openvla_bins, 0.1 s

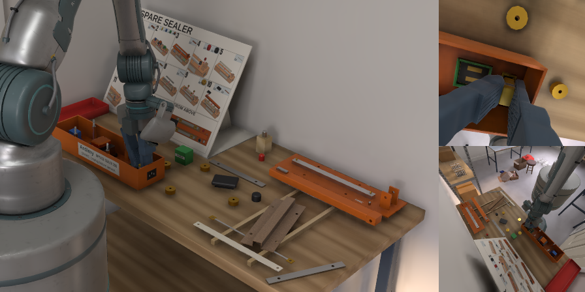R -172 49 1708, 4 91 41, 74 25 -62, 12. Base. Camera 895, 4 -88 -47

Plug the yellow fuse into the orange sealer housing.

128 128 128 128 128 128 0 128 128 128
